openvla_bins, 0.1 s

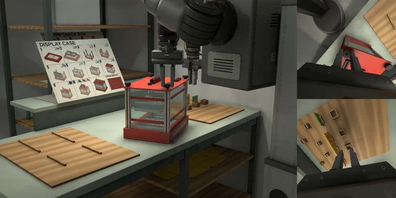R 226 -86 1781, 0 98 22, 62 17 -76, 20. L 70 -57 1268, 0 97 23, -97 -5 22, 23. Base. Camera 454, 0 -98 -22

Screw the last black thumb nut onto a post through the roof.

128 128 128 128 128 128 47 128 129 128 128 128 128 42 128 128 128
